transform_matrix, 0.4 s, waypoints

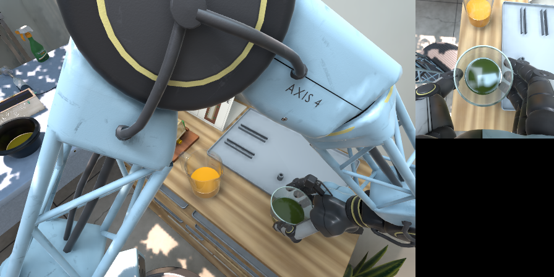R 175 -517 154, 46 33 -82, 60 -80 2, 87, tips 0 -59 176, 30 47 178, 0 52 178, -30 44 178. Base. Camera -10 -266 756, 62 -13 -78, -25 -97 -4
matrix: 0.656 0.597 0.463 0.175 0.499 -0.802 0.327 -0.517 0.566 0.016 -0.824 0.154; gripper: 0.087; thumb: 0.000 -0.059 0.176; index: 0.030 0.047 0.178; middle: 0.000 0.052 0.178; ring: -0.030 0.044 0.178
base: 0.000 0.000 0.000

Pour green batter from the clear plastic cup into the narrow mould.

matrix: 0.658 0.597 0.459 0.133 0.500 -0.802 0.326 -0.514 0.563 0.014 -0.826 0.092; gripper: 0.072; thumb: 0.000 -0.050 0.176; index: 0.030 0.040 0.177; middle: 0.000 0.048 0.178; ring: -0.030 0.037 0.178
